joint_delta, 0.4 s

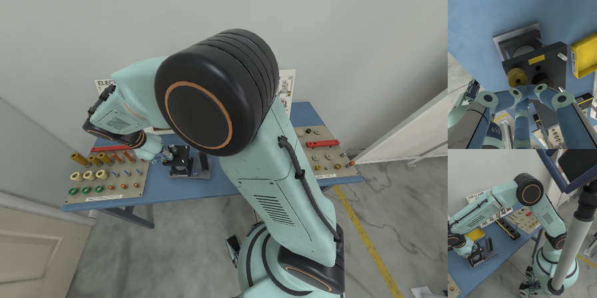R joints -40 26 93 -24 65 123, 421 257 1023, 10 -29 -95, 30 -90 31, 0, tips 0 0 144, 4 9 147, -9 4 148. Torso joints 280. Base. Head -24 54. Camera 39 179 1521, 53 -24 -81, -41 -91 0

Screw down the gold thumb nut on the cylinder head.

R491518474504511502514t500511493i482482485m524487483 B500500500
